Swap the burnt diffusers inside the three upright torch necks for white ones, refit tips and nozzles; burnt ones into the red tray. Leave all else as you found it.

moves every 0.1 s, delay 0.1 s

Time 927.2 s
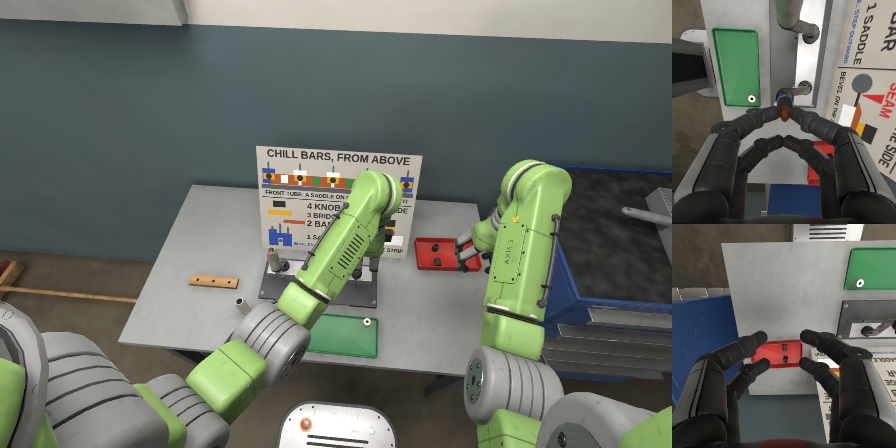C555 R578654334500600501400500508035t518474646i518526646m482526646r482475646e556614264 L517668343500600500505500600009t518513646i518488645m482494643r482506643e473623282 E505555

L500500502500481500500
L500500502500481500500
L499499502500481499500
L499499502500481499500
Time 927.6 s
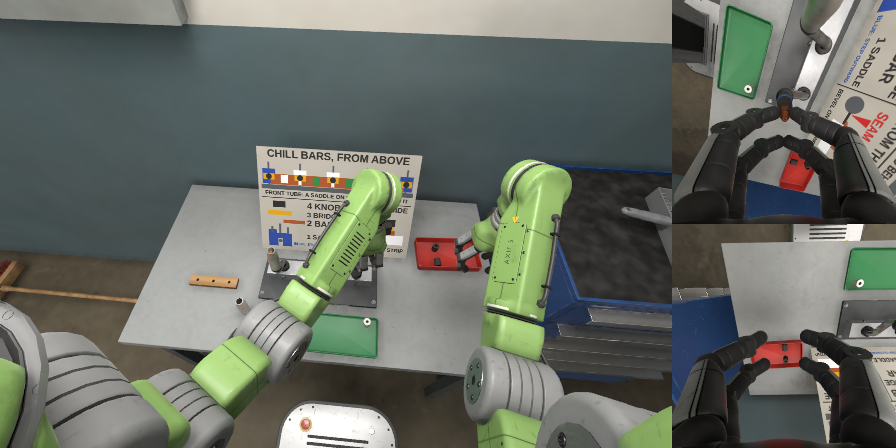C555 R578654334500600501400500508035t518474646i518526646m482526646r482475646e556614264 L517669344500600499476500597009t518513646i518488645m482494643r482506643e474623283 E505555

L499499502500481500500
L499499502500481500500
L498499502501481500500
L498499502501481500500
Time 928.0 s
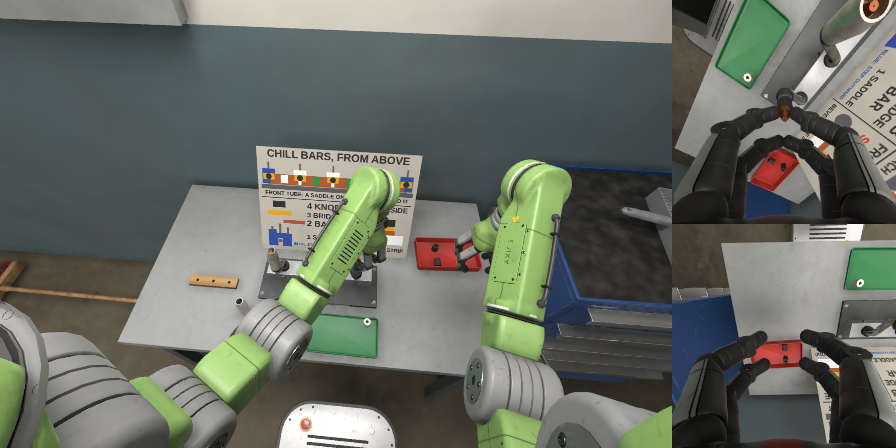C555 R578654334500600501400500508035t518474646i518526646m482526646r482475646e556614264 L516668345500600499449501586009t518513646i518488645m482494643r482506643e474624284 E505555

L498499502500482500500
L498500501500481500500
L498500501500481500500
L497499501500481500500
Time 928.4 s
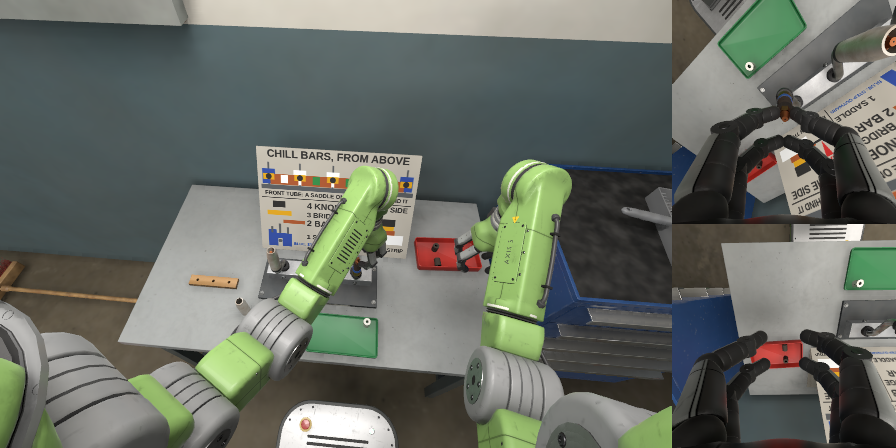C555 R578654334500600501400499508035t518474646i518526646m482526646r482475646e556614264 L516668346500600500426500568009t518513646i518488645m482494643r482506643e473625284 E505555

L497499501500481500500
L497499500500481500500
L497499500500481500500
L497499500500481500500
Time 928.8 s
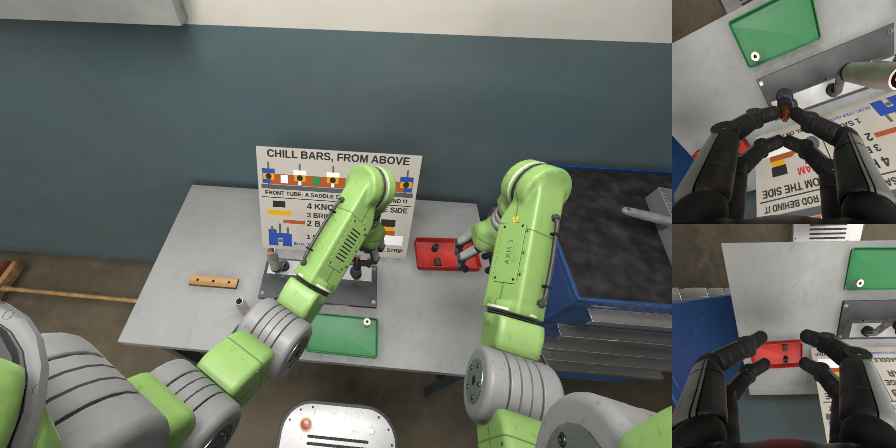C555 R578654334500600501400499508035t518474646i518526646m482526646r482475646e555614264 L514668347500600500410500544009t518513646i518488645m482494643r482506643e473626285 E505555

L497499500500481500500
L497500501500481500500
L497500501500482500500
L497499500501481500500
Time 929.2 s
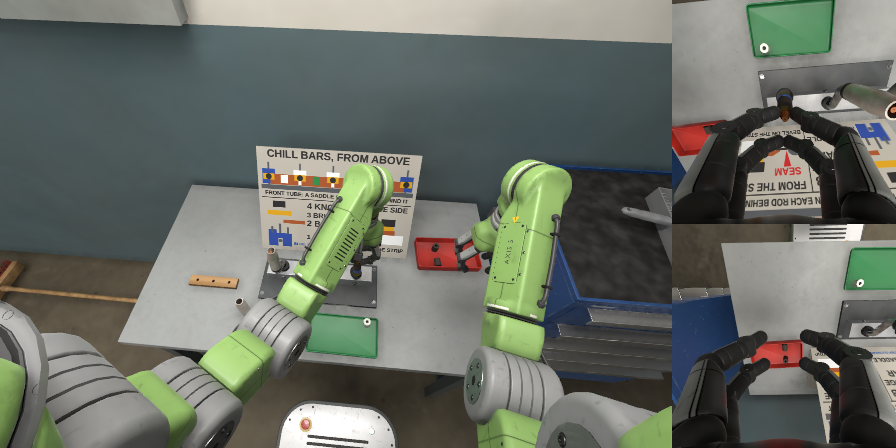C555 R578654334500600501400500508035t518474646i518526646m482526646r482475646e556614264 L513668348500600499401500516009t518513646i518488645m482494643r482506643e473627285 E505555

L496499500501481500500
L496500500500481500500
L496500500500481500500
L496499499500481500500
